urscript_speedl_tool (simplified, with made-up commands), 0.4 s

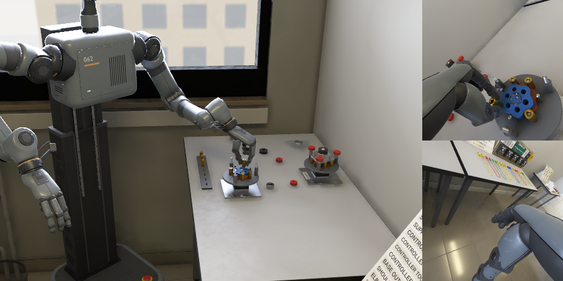R -431 725 1123, 0 100 0, 71 0 -71, 96, tips 17 -13 122, 29 106 123, 6 107 125, -18 107 121. L 137 783 1603, 3 100 -4, -97 4 22, 2, tips 17 -33 123, 24 -58 125, 6 -44 69, -13 -41 62. Base. Camera 883, 1 40 92, 100 -1 0

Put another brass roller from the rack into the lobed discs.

right: speedl(in_tool([0.000, 0.000, 0.000, 0.00, 0.00, 0.00]), a=5)
right: rq_move(0)
right: set_thumb([0.000, 0.000, 0.000])
right: set_index([0.000, 0.000, 0.000])
right: set_middle([0.000, 0.000, 0.000])
right: set_ring([0.000, 0.000, 0.000])
left: speedl(in_tool([0.001, 0.000, 0.012, 0.00, 0.00, 0.00]), a=5)
left: rq_move(255)
left: set_thumb([0.000, 0.000, 0.000])
left: set_index([0.000, 0.000, 0.000])
left: set_middle([0.000, 0.000, 0.000])
left: set_ring([0.000, 0.000, 0.000])
set_base([0.000, 0.000, 0.000])
